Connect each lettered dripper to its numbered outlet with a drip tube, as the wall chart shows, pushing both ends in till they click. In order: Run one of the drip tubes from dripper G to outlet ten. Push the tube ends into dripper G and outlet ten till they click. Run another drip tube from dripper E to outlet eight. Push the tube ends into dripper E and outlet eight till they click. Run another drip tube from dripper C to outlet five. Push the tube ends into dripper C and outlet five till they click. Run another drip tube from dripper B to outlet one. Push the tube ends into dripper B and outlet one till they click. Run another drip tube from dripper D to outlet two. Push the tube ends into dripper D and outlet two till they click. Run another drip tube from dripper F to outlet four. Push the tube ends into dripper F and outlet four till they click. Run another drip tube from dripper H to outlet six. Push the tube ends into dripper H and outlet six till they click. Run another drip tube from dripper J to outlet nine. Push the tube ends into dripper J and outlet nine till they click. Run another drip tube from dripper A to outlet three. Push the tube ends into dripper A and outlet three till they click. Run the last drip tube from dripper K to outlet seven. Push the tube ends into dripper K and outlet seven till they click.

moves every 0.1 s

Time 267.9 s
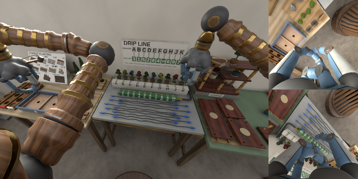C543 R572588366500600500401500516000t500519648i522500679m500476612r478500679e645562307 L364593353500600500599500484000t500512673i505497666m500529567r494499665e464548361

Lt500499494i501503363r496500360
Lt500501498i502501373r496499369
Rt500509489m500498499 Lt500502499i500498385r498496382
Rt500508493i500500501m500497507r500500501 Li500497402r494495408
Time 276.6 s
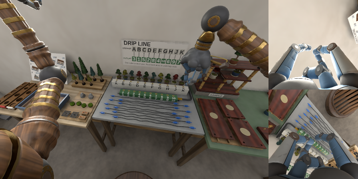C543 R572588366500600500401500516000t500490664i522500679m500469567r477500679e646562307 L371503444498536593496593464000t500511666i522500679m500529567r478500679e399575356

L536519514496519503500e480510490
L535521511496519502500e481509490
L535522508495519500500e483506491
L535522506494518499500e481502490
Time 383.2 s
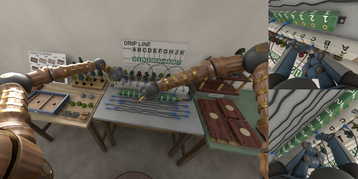C543 R528648403502577563500437577000t500533625i522500679m500472567r478500679e609539332 L478641437554576535436564458000t500467625i523500679m500527567r478500679e369573338

R521487474481482500500e545488471 L483488474490510516500t500499495
R522488475481481499500t500501496 L484490473489510517500t500499496
R521489476481482498500t500501495 L484492472490510517500
R521490477482482497500t500501496 L484494472491510517500t500498497
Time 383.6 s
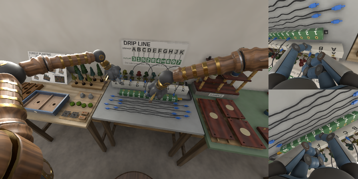C543 R536644391490592539476460588000t500532624i522500679m500472567r478500679e622529320 L468638425537591517417541462000t500467625i523500679m500527567r478500679e370559338

R522492478482482495500e517500488 L485496471492510517500t500498497e516472509
R525494478482482494500t500502497e522523493 L486497470492510518500e518472509
R527498477481481493500t500502497e520532497 L487499470492510519500e519474510
R528500478482481491500t500502497e509523502 L488501469493510519500e521477510
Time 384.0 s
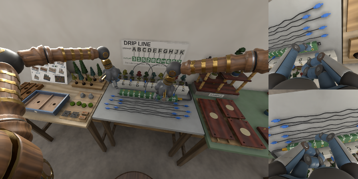C543 R547643381493599512449486585000t500533625i522500679m500472567r478500679e631533315 L461638412514599503405514472000t500467625i523500679m500527567r478500679e374547341

R527500478483481490500e497510507 L487503469494510520500t500499496e522479510
R526500478483481489500e490503510 L487505469495510520500e524482512
R525503480484481487500t500501496e484501514 L489507470496510520500t500499496e526484513
R524506482486481486500t500501495 L492509471496510520500e529487514
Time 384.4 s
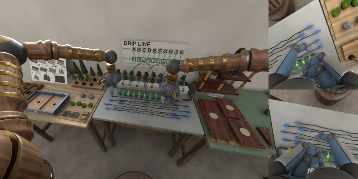C543 R559644371510599489427515567000t500533624i522500679m500472567r478500679e629535317 L454641399485599497402485486000t500467624i523500679m500527567r478500679e382538344

R523509482487481484500t500501496 L494511472496510520500t500498497e531490515
R522510483488481484500 L495513473498510520500e535493517
R520511484490481483500t500502497 L496514474499510520500
R517513486491481482500t500502497 L497514476499510520500e534508519
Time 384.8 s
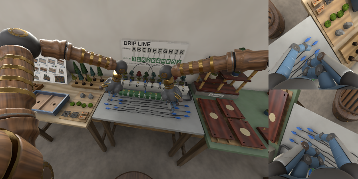C543 R570649364536591480418542540000t500533625i522500679m500472567r478500679e620535323 L451646388458591499409458501000t500467625i523500679m500527567r478500679e395534349

R514514487492481481500 L499516478500510520500e532523521
R511516489493481481500 L500519480501510520500t500499496e535525521
R508519490495484482500 L501523483501509519500e544524521
R505522492496487483500t500501496 L503525485502507518500t500499496e545522519
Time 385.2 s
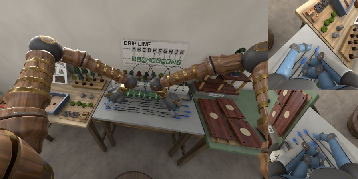C543 R575656360563576484426565515000t500533625i522500679m500472567r478500679e607538332 L450655381435575508426434511000t500467624i523500679m500527567r478500679e409542357

R502522494498491488500 L505523488502504512500
R499520497 L505520493t500498497
R498513498 L503513496
Rt500502497
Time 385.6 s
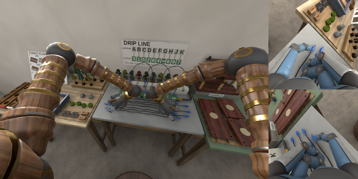C543 R575663359570571487430571510000t500533625i522500679m500472567r478500679e600545336 L451662378429570510431429512000t500467625i523500679m500527567r478500679e418549361

R499500499500500500500
hold
Lt500499496
hold
Rt500501496
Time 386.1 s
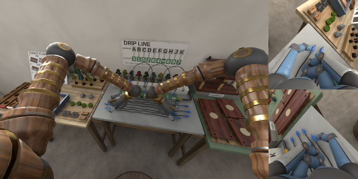C543 R575663359570571487430571510000t500533624i522500679m500472567r478500679e600545337 L451662378430570510431429512000t500467624i523500679m500527567r478500679e418549361

hold
Lt500498497
R500500499
Rt500502497
hold
R503502498 L496503501
R512509497 L488510503t500499496
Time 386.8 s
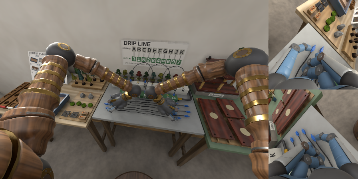C543 R576663359570571487430571510000t500533625i522500679m500472567r478500679e600546337 L450663379430570510431429512000t500467625i523500679m500527567r478500679e418550361

R516513496501499500500 L484514504
R510511497t500501496 L489512501t500499496
R503506495500501500500 L496507497t500499497
R499502490500505500500 L499502492501498500500
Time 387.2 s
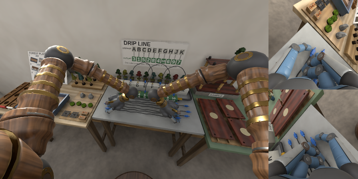C543 R580668357570571487430571510000t500533624i522500679m500472567r478500679e603549336 L446668379430570510431429512000t500467625i523500679m500527567r478500679e415553361

R498500487500507500500 L500500491500496500500t500498497
Rt500502497
L500500499
R500501502 L500501502
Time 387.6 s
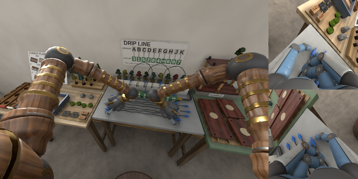C543 R579668354569571483431571515000t500533625i522500679m500472567r478500679e604550336 L446668377429570508430429510000t500467625i523500679m500527567r477500679e415554361

R501502503 L501502503t500499496
R501504502 L501504502t500499495
R500504500t500501496 L500504500t500499496
hold
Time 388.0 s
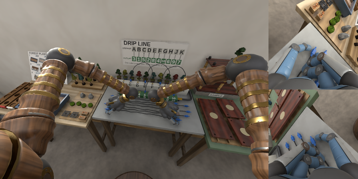C543 R579670355569571483431571515000t500533624i522500679m500472567r478499679e603551336 L446670379429570507430429510000t500467624i523500679m500527567r478501679e415555361

Lt500498497r500499500
Rr499502500 Lt500498497r500498500
Rt500502497 Lr499497500
Rr499503500 Li499499500r499496500
Lr499495500
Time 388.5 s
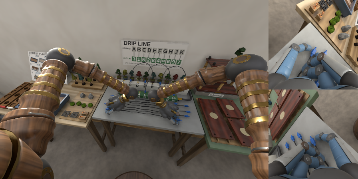C543 R579670355569571483431571515000t500533625i522500679m500472567r478500679e603551336 L446670379429570508430429510000t500467625i522500679m500527567r478501679e415555361

Rr499503501 Lt500499496i494500500r506497500
Li488500494r511498495
Rt500501496 Lt500499496r510498495
Rr499503501 Lt500499497
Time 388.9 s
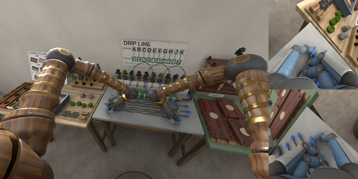C543 R579670355569571483431571515000t500533624i522500679m500472567r478500679e603551336 L446670379429570508430429510000t500467624i514500675m500527567r485499676e415555361

hold
Lt500498497
Rt500502497r498503501 Li497500498
Lt500499495
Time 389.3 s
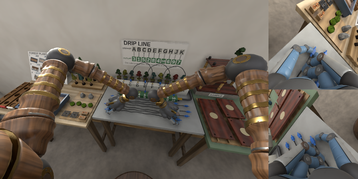C543 R579670355569571483431571515000t500533625i522500679m500472567r478500679e603551336 L446670379429570508430429510000t500467624i514500675m500527567r485499676e415555361

Lt500499496
Rr497503501 Lt500499495
hold
Rt500501496r497503500
hold
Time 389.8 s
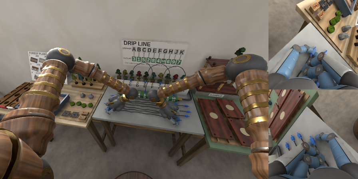C543 R579670355569571483431571515000t500533624i522500679m500472567r477500679e603551336 L446670379429570508430429510000t500468624i514500675m500527567r485499676e415555361

Ri494500500r496501500
Ri489500495r506500500
Rt500502497i488500494r509500497
Ri488500493
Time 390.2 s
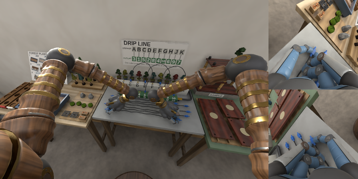C543 R579670355569571483431571515000t500533625i512500675m500472567r482500677e603551336 L446670379429570508430429510000t500468624i514500675m500527567r485499676e415555361

Ri491500495r505500498
Ri490500495
Rr505500498
Rt500501495i493500496
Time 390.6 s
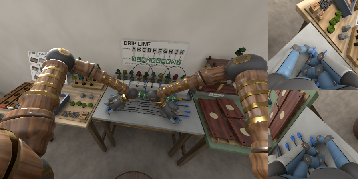C543 R579670355569571483431571515000t500533624i509500673m500472567r481500678e603551336 L446670379429570508430429510000t500468623i514500675m500527567r485499676e415555361

Rr507500497
Ri494500496
Rt500501497
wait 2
Lt500498498i492500496r509501496
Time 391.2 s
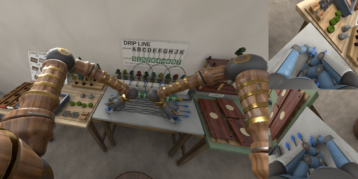C543 R579670355569571483431571515000t500532624i509500673m500472567r481500678e603551336 L446670379429570508430429510000t500468624i514500675m500527567r485499676e415555361

Lt500498497r509502496
Lt500499495
Lt500499495
Li491499496r508500496
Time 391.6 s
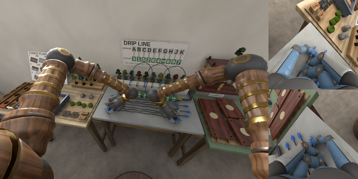C543 R579670355569571483431571515000t500533624i509500673m500472567r481500678e603551336 L446670379429570508430429510000t500468624i514501675m500527567r486500676e415555361

hold
Lt500498497
hold
hold
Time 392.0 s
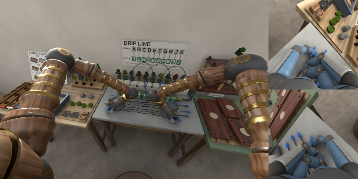C543 R579670355569571483431571515000t500533624i509500673m500472567r481500678e603551336 L446670379429570507430429510000t500467624i513500676m500527567r485499676e415555361

R501495499 L500495499
R501490499 L500489499
R500484499 L500481499
R498477500501501500500 L501473500501500499500
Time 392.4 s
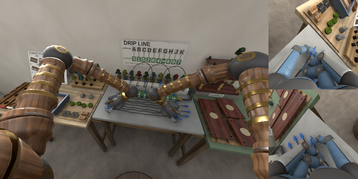C543 R579665355568571483431571515000t500532624i508500673m500472567r481500679e604549335 L446664379430571508430429510000t500467625i513500676m500527567r485499676e414552360

R497465503502502503500e507475492 L503460504500499495500e487471491
R497454507502504507500e514466485 L505448509499498491500e481463487
R496448515503511510500e519469482 L509442517499494488500e478464484
R496449523504518511500e518476482 L512442526499491487500e481472485
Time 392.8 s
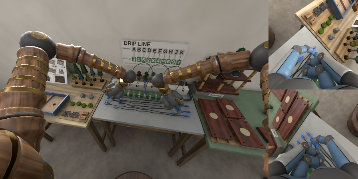C543 R577645360558579479426562526000t500533624i508500673m500472567r481500679e610535330 L449642385440580504420440506000t500467624i513500676m500527567r485499676e406537355

R498452529504521511500e514482485 L515445535499489486500e487480489
R498456532505521511500e511487489 L516449541499489486500e494487493
R499459534506520510500e508492492 L515453545500490487500e499493497
R501462535506519509500e505495495 L514456548501490487500e504498501
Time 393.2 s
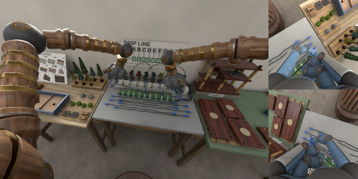C543 R575627374537588471429547553000t500532624i508500673m500472567r481500679e616527323 L457621402458591495410458493000t500467625i513500676m500527567r485499676e402529351

R503464536507519509500e503497497 L512459550502490487500e508502504
R506467538508520508500e502499498 L510463553503490487500e512506507
R508472538509520507500e502502500 L510468555504490486500e517510510
R507475539511521507500 L509472558505489486500e521513512
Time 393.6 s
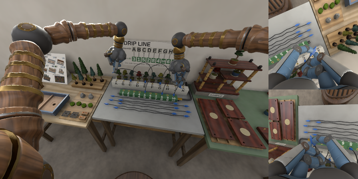C543 R577614392518595474445531577000t500532624i508500673m500472567r481500679e617526321 L462606426478597493405477477000t500467624i513500676m500527567r485499676e406531353

R501479541512522507500e503515505 L508477559506488485500e525516513
R492482542512523506500e497519510 L507482558506488484500e527518513
R475490541509524503500e477516520 L504488553508488485500e523519512
R456495539506524501500e458513529 L502495544509488485500e514518509
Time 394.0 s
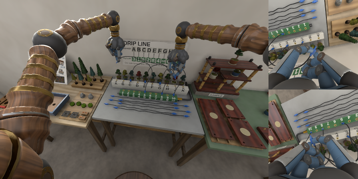C543 R569607410503599484474516595000t500532624i508500673m500472567r481500679e614530325 L465599450502600499409501459000t500467624i513500676m500527567r485499676e415537357

R442498532503522500500e448514531 L499499532509488486500e500515504
R437498524502521499500e445513528 L497500521508489487500e488512500
R435500516501519499500e446513523 L496501510508490488500
R434502511501516500500e447513519 L496503503508491489500
